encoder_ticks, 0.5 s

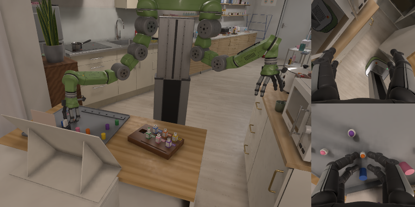R joints 49 23 14 61 146 110 45, 439 -599 24, 11 -9 -99, 63 78 0, 19, tips 19 -18 147, 18 18 147, -18 18 147, -18 -18 147. L joints 45 -16 83 60 67 -156 139, 391 509 254, 15 15 -98, 46 -89 -6, 126, tips 18 74 147, 18 -74 147, -18 -74 147, -18 74 147. Torso joints 807. Base. Camera 1491 -75 672, -90 -3 -43, -5 100 4
2604,2307,2213,2741,3707,3298,2554,19,19,-18,147,18,18,147,-18,18,147,-18,-18,147,2564,1868,2997,2734,2815,271,3628,126,18,74,147,18,-74,147,-18,-74,147,-18,74,147,807,0,0,2048

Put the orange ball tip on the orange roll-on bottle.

2604,2308,2212,2741,3708,3298,2555,8,19,-14,146,18,13,147,-18,9,147,-18,-8,147,2564,1868,2997,2734,2815,270,3628,126,18,74,147,18,-74,147,-18,-74,147,-18,74,147,807,0,0,2048
